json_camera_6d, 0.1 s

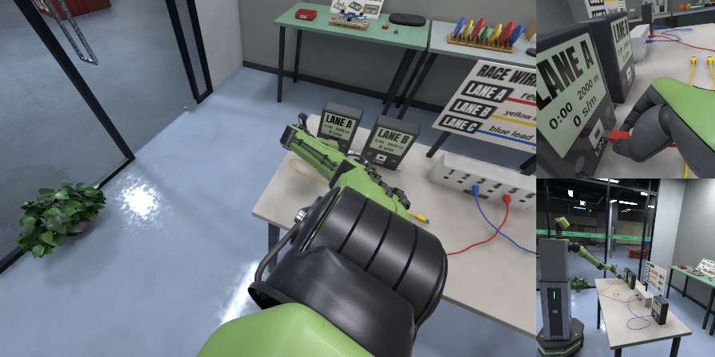R 243 -116 888, 34 -1 94, 89 33 -32, 3, tips 17 33 124, 16 58 125, 6 45 63, -10 43 55. Base. Head -54 52. Camera 677, 0 -62 -78
{"arm": {"position": [0.243, -0.116, 0.888], "rotation": [0.303, -0.945, -0.120, 0.891, 0.325, -0.316], "gripper": 0.003, "thumb": [0.017, 0.033, 0.124], "index": [0.016, 0.058, 0.125], "middle": [0.006, 0.045, 0.063], "ring": [-0.010, 0.043, 0.055]}, "base": [0.000, 0.000, 0.000], "head": [-0.948, 0.901]}

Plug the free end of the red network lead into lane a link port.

{"arm": {"position": [0.244, -0.118, 0.888], "rotation": [0.301, -0.946, -0.121, 0.892, 0.324, -0.315], "gripper": 0.000, "thumb": [0.018, 0.046, 0.120], "index": [0.018, 0.046, 0.121], "middle": [0.006, 0.045, 0.063], "ring": [-0.010, 0.043, 0.055]}, "base": [0.000, 0.000, -0.001], "head": [-0.948, 0.901]}
